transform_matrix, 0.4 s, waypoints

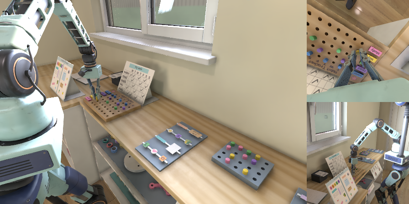R 241 524 821, 0 1 -100, -89 45 0, 14. Base. Camera 204 -481 1281, 33 82 -48, 92 -38 -2
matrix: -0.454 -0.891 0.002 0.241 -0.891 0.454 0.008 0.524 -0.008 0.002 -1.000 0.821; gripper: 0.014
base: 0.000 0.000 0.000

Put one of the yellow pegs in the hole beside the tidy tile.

matrix: -0.455 -0.891 0.003 0.241 -0.891 0.455 0.010 0.524 -0.010 0.002 -1.000 0.807; gripper: 0.008
